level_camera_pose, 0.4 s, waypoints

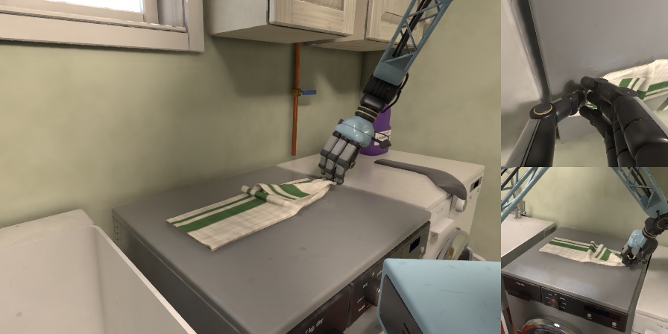R 247 271 869, -43 90 -4, -68 -35 -64, 1, tips 0 -11 176, 30 2 176, 0 13 180, -30 1 176. Camera 326, 0 28 96, 100 0 0
R562568467457590496432465436001t500500500i500500500m500500500r500500500

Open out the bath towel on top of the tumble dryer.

R562570469460591491433464434000t500510495m500488496
